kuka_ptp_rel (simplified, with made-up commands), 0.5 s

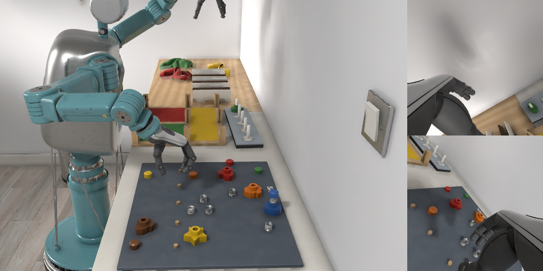R joints 105 128 -83 93 114 -67 -40, 265 -656 121, 2 0 -100, 100 4 2, 42, tips 15 18 124, 21 75 125, 4 76 125. L joints 128 12 -55 73 66 -115 51, 562 81 413, 0 0 -100, -100 0 0, 96, tips 15 12 123, 21 -106 124, 4 -106 125. Torso joints 181. Base. Camera 103 -1614 652, 23 88 -41, 97 -25 0

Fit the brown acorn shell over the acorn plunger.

R: PTP_REL {A1 0.83, A2 0.81, A3 0.45, A4 -14.39, A5 2.33, A6 -6.32, A7 -11.01}
R: GRIP(41.9)
